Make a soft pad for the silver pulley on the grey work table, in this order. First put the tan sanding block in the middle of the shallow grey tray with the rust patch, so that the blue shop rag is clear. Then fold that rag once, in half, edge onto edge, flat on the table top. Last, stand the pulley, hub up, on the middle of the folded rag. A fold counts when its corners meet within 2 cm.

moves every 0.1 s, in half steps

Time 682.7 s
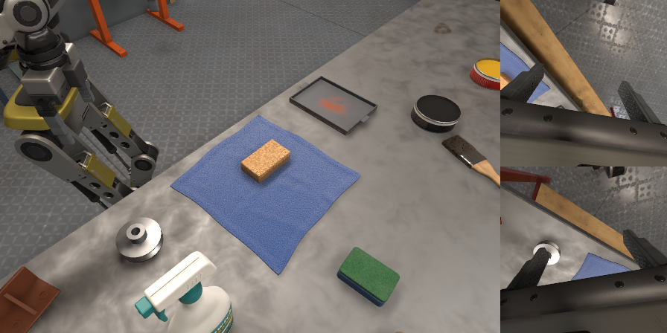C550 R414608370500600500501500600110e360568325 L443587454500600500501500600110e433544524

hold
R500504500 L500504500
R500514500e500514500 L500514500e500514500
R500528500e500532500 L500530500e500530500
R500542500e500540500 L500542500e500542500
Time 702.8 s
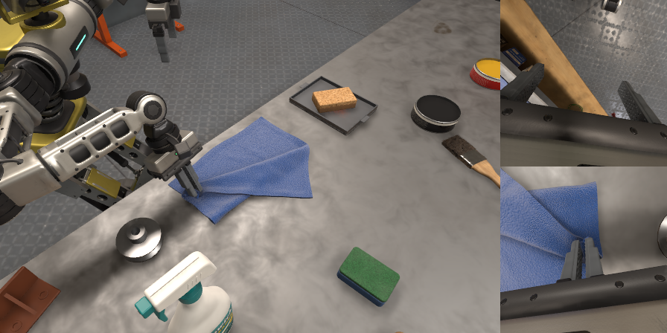C550 R466652359533591475440499420022e392608327 L443620454500600500501500600110e433576524

hold
R500500500
R499498502
R494482506
R494462511
R520444504499508497500e524476511
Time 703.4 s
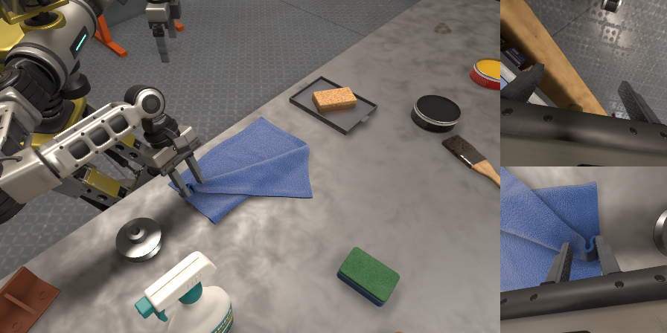C550 R465648360533591475441499420035e392607327 L443620454500600500501500600110e433576524

R553438495496516495500e548466521
R580448491494522494500e568462535
R598462492492524493500
R607478492492522493500
R610492494492520493503
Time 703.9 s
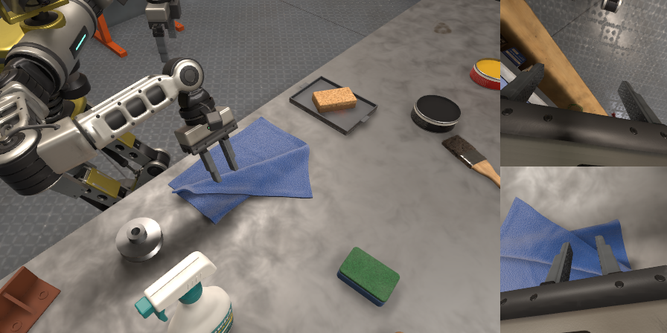C550 R484637359532588465428498431035e410599338 L443620454500600500501500600110e433576524

R612502495492520493500
R611506497492518493500
R604506498492518493500
R595506497492518493500
R577504497495514493500
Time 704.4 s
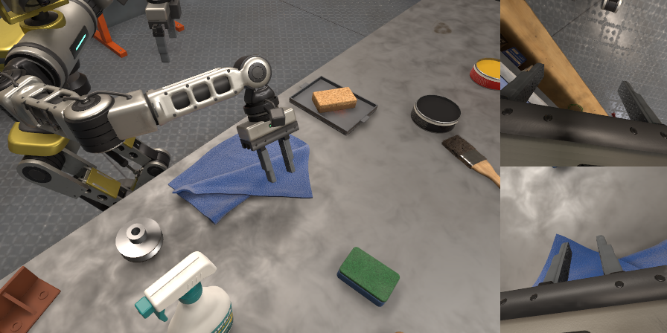C550 R515637358528584453415498447038e432598360 L443620454500600500501500600110e433576524

R554504498496508495500
R529502497497504496500
hold
hold
hold
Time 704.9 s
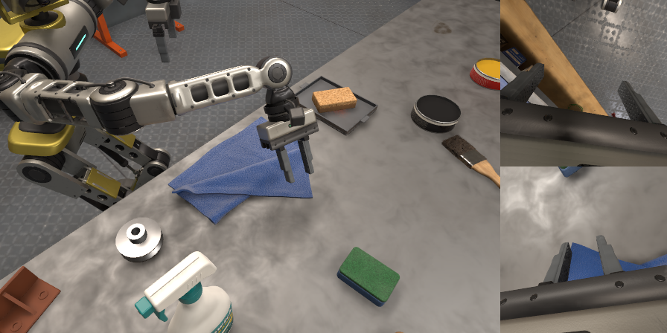C550 R522637358527582451413499451038e437600370 L443620454500600500501500600110e433576524

R504518505498506499500
R509536509498510499500
R511550513498512499500
R509558512498514499500
R506554510
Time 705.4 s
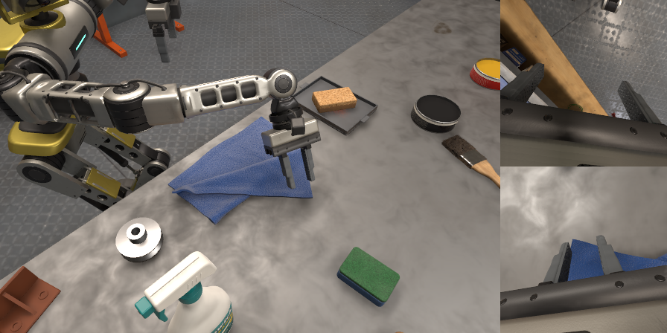C550 R524646359524582448409500458038e440605376 L443620454500600500501500600110e433576524

R503544504
R498532499501500498500
R498524499
R491514500
R481510501
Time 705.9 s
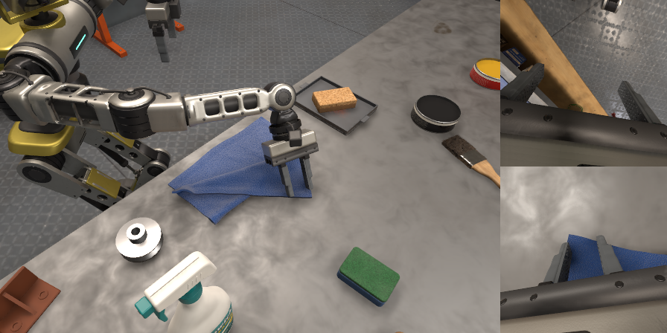C550 R524655360524581447408501460038e440609375 L443620454500600500501500600110e433576524

R478510499
R477510501
R482510499
hold
hold
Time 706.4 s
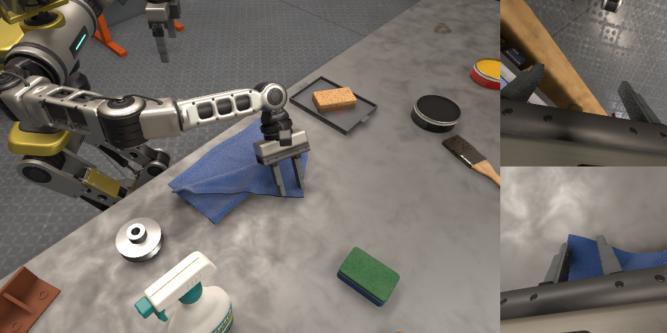C550 R520655361524581447409501460037e438607368 L443620454500600500501500600110e433576524

hold
R498510499501502503490
R498510499501500503490
R500510500501500503490
R498510499502500501490
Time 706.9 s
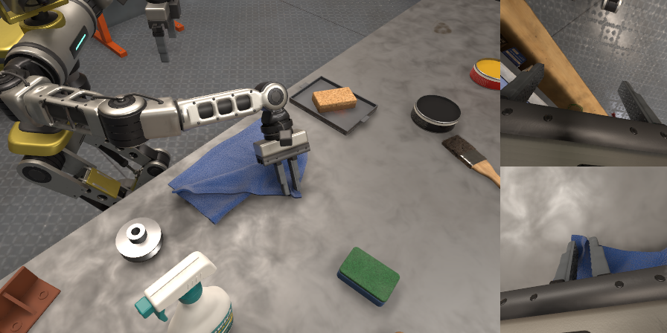C550 R520655361523581446408500460018e438607369 L443620454500600500501500600110e433576524

R500510500502500501491
R500510500501500503491
R500510500501500503495
hold
hold
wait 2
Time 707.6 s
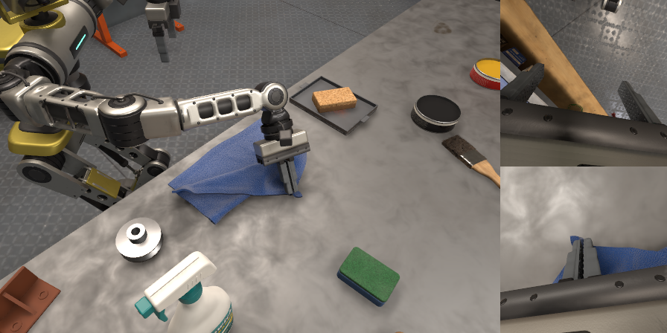C550 R520655361523581446408500460003e438607369 L443620454500600500501500600110e433576524

R500510500502500501490
hold
hold
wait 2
R497488510503490504500
R494466524504480505500
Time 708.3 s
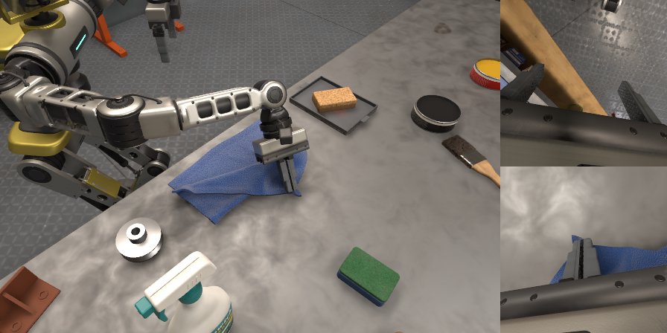C550 R519653362525582448410500456002e437607368 L443620454500600500501500600110e433576524

R490444540504474505500e484464480
R487434552504470505500e485458485
R487432561506466506500
R485436565506464506500
R484450575505458507500
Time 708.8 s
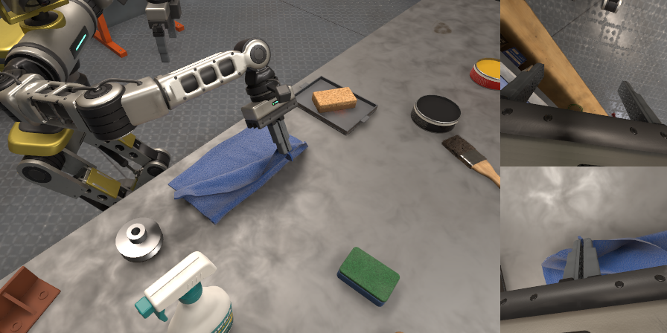C550 R515636378535585462428499431002e434597364 L443620454500600500501500600110e433576524

R483470584507454508500
R484506587507454508500
R486538584506456506500
R489556578506460506500
R489560569506464506500
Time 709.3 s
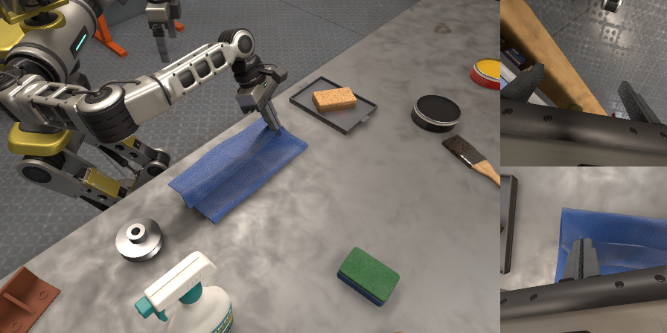C550 R511642400541589482461499408002e434598363 L443620454500600500501500600110e433576524

R491556559504474505500
R493546546504484502500
R495536538502492501500
R495528529
R498516517500498500500
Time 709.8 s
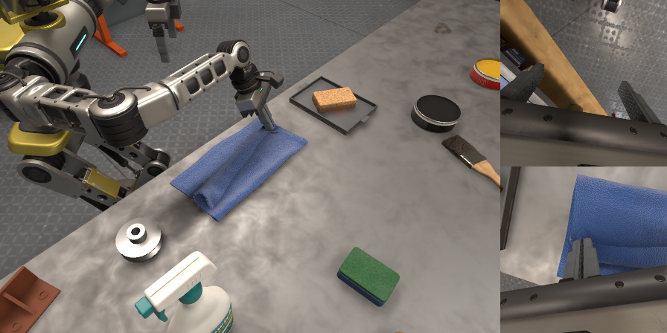C550 R510652411541590488471500404002e436604366 L443620454500600500501500600110e433576524

R499506506500498500532
hold
hold
hold
R498498499
R494484503
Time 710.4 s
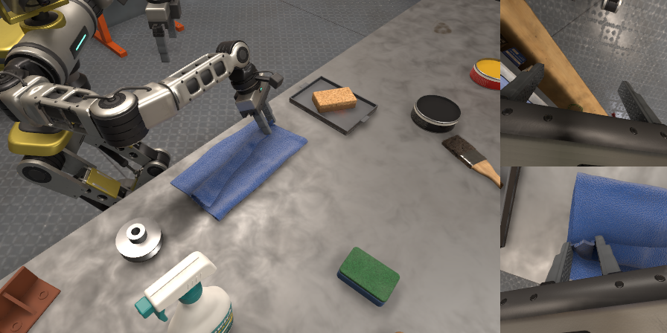C550 R509652411541590488472500404034e436604366 L443620454500600500501500600110e433576524

R489466508501502503517
R481448506506502515500
R475436500509500530535
R471430491511500542500
R469426490514500549511
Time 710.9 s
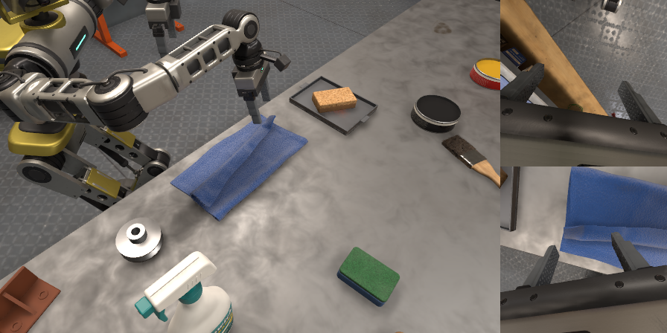C550 R504638411522597493471500404078e437598370 L443620454500600500501500600110e433576524

R475438491514498542500
R481458492509498530500
R491478495505500516500
hold
hold
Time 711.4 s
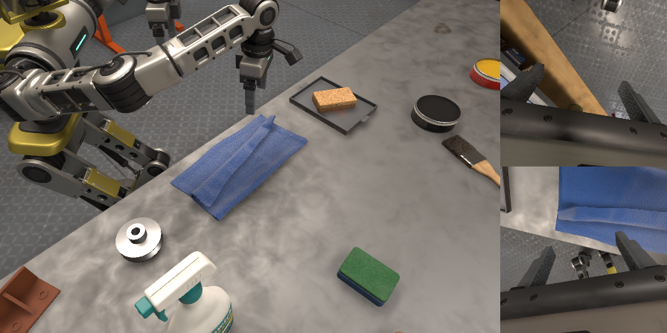C550 R500628410499600501472501404089e438593379 L443620454500600500501500600110e433576524

R500502500
hold
R500502496500502500503
R495510479500508500500
R492518457498516499506
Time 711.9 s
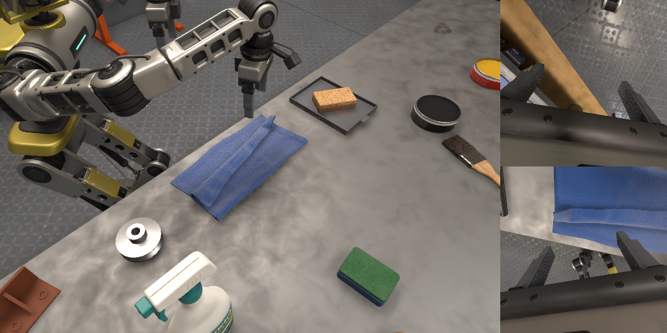C550 R499630407499600501468500405098e438594376 L443620454500600500501500600110e433576524

R488528430498524499500
R485536410500532500506
R483542397500536500500
R483544397498536499505
R485542410498534499500e464516441
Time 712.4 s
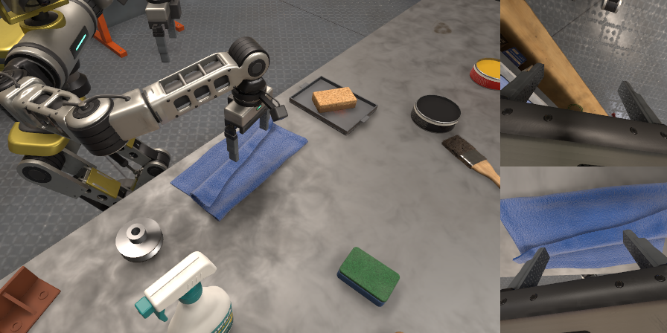C550 R496639384500600500443500418109e431600357 L443620454500600500501500600110e433576524

R487542427498528499496
R491546454500516500500
R495550479500506500497
R491542500
R484532512500500500496
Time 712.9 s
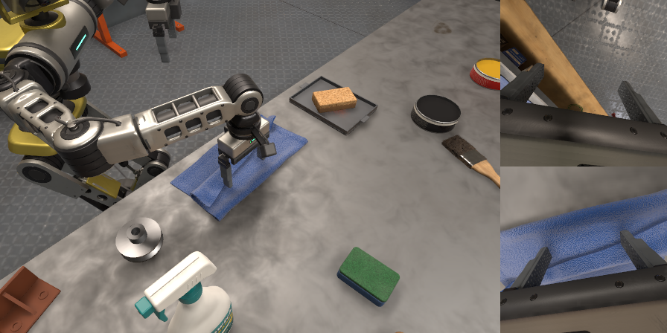C550 R492652374500600500432500427098e425605349 L443620454500600500501500600110e433576524

R477516522
R471506528500500500497
R467498532
R464496533500500500496
R462492536
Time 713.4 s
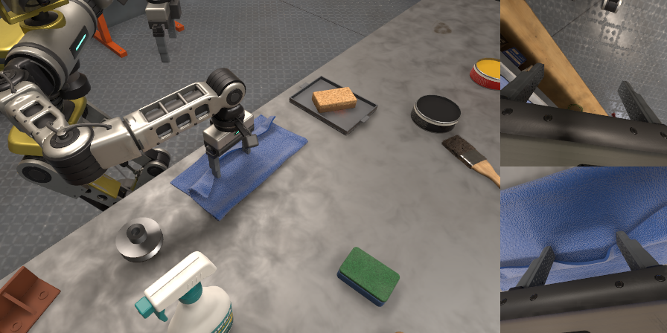C550 R484653382501600499432500426091e422606346 L443620454500600500501500600110e433576524

R462488536502500501495
R461482538
R462472536500500500494
R473446524
R486424513499500502494
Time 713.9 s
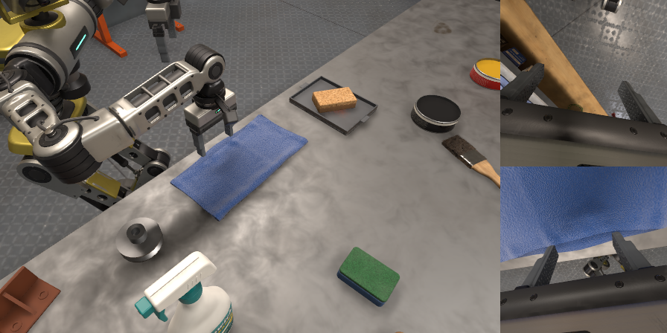C550 R475643390501600499432500427074e420603344 L443620454500600500501500600110e433576524

R494408506
R498402504502500501495e501446519
R500418500e496446516
R500444500e495456513
R500474500e496476507
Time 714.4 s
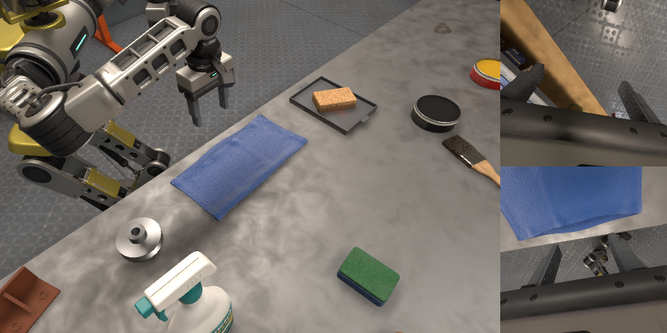C550 R475623391500600500432500427069e420591348 L443620454500600500501500600110e433576524

R500492500e498490504
hold
hold
R489504483500500500504
R478510461500500500510
